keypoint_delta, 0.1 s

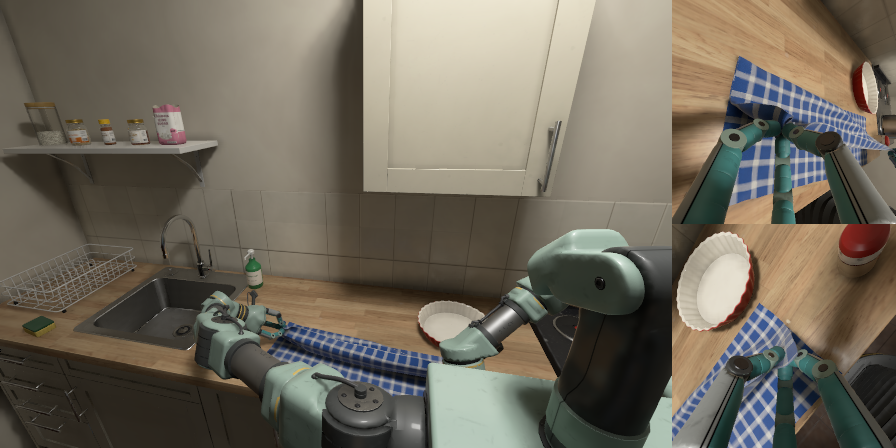R 327 680 601, 36 79 50, -9 56 -82, 1, tips 0 -8 148, 2 6 148, -9 7 148. L -212 695 830, 65 65 39, 58 -76 30, 4, tips 0 6 147, 11 -6 147, -8 -7 147. Camera 786, -1 37 93, 100 3 0

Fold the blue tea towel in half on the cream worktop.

R499505497502495508500506492t500517490i482485486m520487487 L499503497498504499503497502t500486492i481511488m517512488
